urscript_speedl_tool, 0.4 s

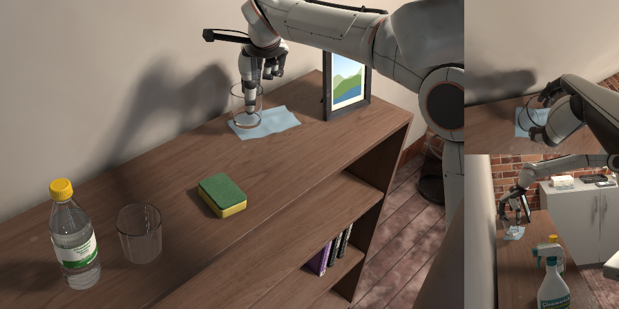R 62 586 974, 0 100 -1, 6 1 100, 67, tips 21 22 176, 34 112 178, 9 108 178, -14 60 80, -31 60 72. Camera 1631, 2 62 79, 100 -3 0

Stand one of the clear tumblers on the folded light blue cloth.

speedl(in_tool([-0.003, 0.002, 0.008, 0.00, 0.00, 0.00]), a=5)
rq_move(158)
set_thumb([0.000, 0.000, 0.000])
set_index([0.000, 0.000, 0.000])
set_middle([0.000, 0.000, 0.000])
set_ring([0.000, 0.000, 0.000])
set_little([0.000, 0.000, 0.000])
